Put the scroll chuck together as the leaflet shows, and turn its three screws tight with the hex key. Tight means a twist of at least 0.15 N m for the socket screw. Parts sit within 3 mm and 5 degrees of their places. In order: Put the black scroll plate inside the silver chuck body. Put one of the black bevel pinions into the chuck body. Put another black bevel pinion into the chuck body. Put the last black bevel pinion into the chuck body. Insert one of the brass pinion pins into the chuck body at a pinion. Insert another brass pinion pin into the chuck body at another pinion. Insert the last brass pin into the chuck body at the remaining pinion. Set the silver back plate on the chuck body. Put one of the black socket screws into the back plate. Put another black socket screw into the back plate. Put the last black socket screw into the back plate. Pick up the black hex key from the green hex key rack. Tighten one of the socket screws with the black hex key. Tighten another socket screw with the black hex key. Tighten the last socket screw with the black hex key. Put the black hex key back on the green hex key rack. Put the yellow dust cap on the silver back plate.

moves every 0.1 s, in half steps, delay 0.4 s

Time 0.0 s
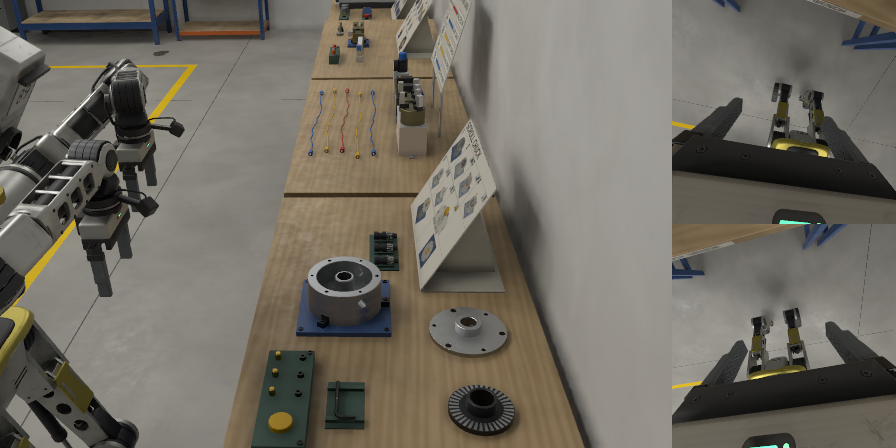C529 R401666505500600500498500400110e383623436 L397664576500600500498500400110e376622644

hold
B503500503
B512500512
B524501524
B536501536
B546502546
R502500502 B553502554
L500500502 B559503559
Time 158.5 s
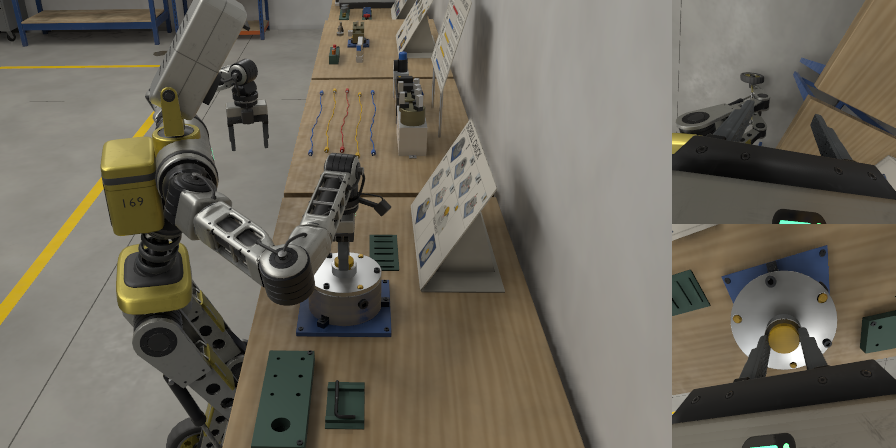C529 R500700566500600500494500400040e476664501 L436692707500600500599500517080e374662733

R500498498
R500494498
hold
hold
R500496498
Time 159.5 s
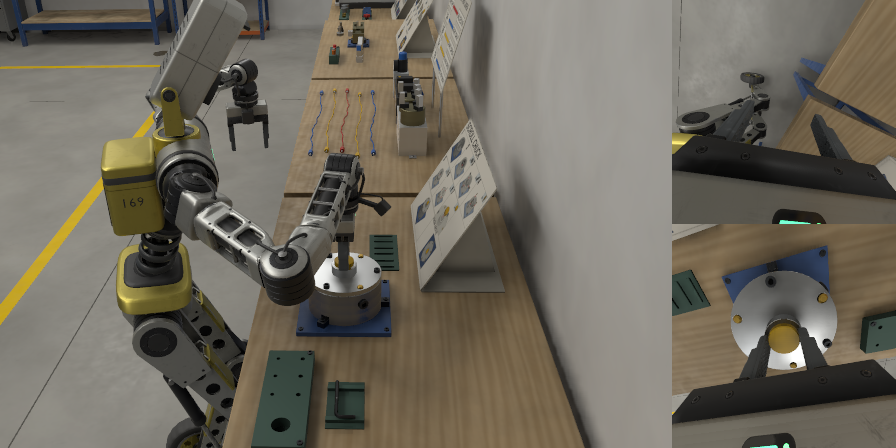C529 R500700566500600500494500400043e476664500 L436692707500600500599500517080e374662733

R500486500
R500470498500500500524
R493466481
R484470460
R475476433
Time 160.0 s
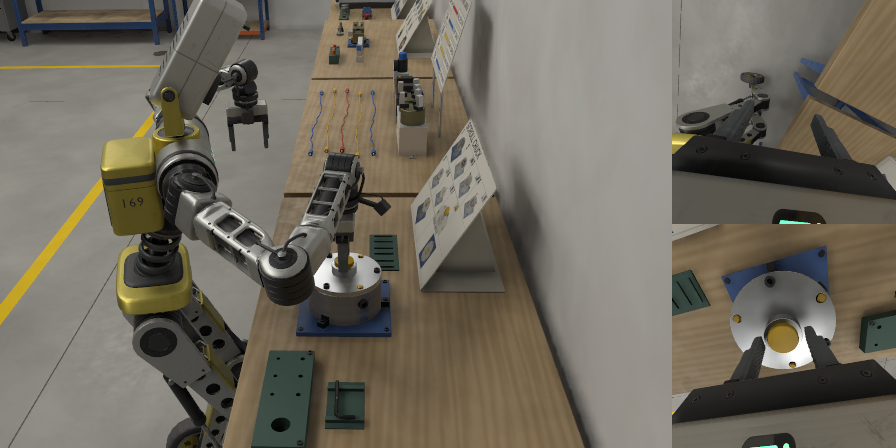C529 R500699565500600500494500400056e475664500 L436692707500600500599500517080e374662733

R466484414
R463488406
R463488404
R463488406
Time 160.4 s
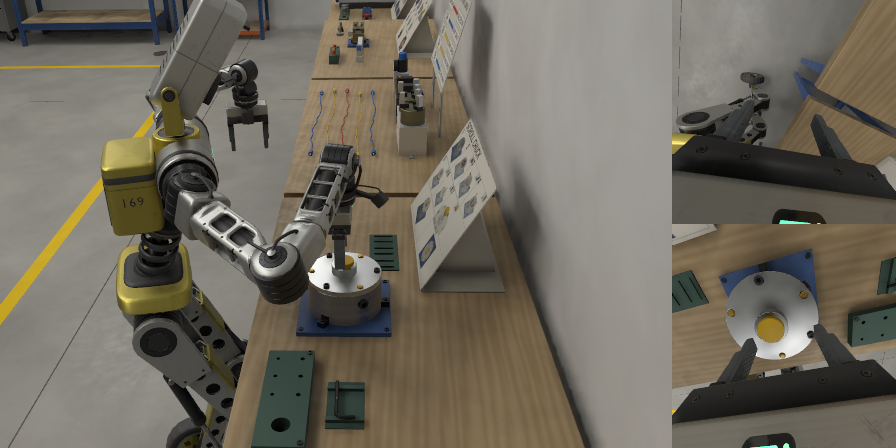C529 R498692559500600500494500400080e473661498 L436692707500600500599500517080e374662733

R466488410
R474492429e413482486
R481496452
R491498475
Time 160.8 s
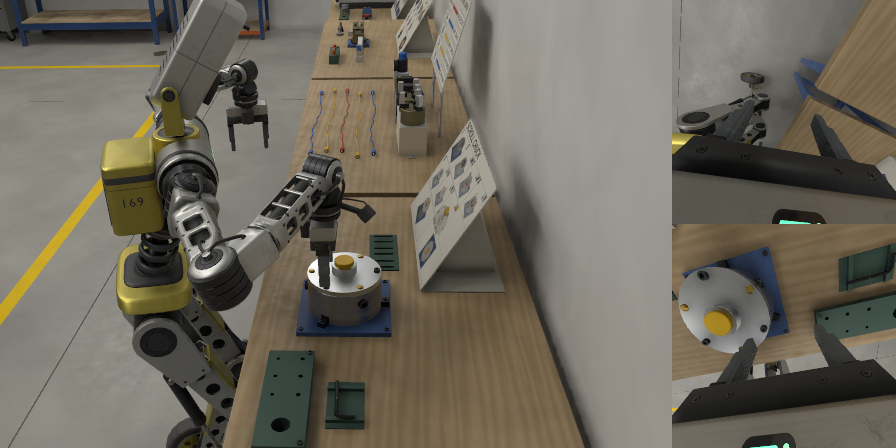C529 R490689538500600500494500400080e450655484 L436692707500600500599500517080e374662733

hold
hold
R502500500
hold
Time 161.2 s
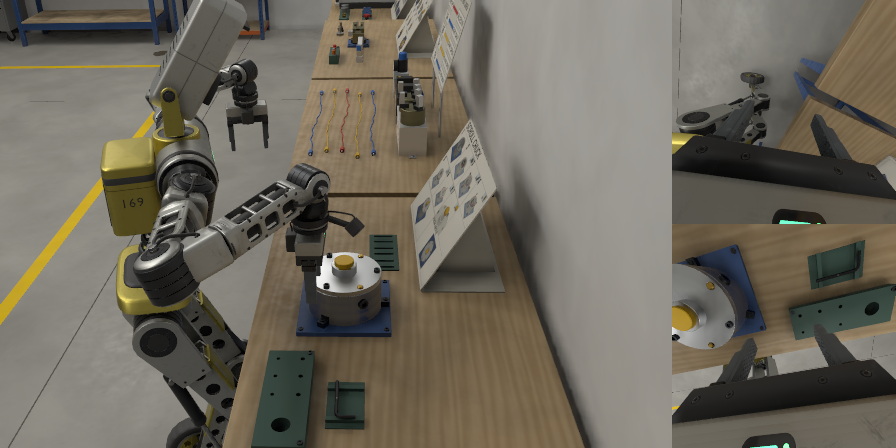C529 R485688524500600500494500400080e430649481 L436692707500600500599500517080e374663733

hold
hold
hold
hold
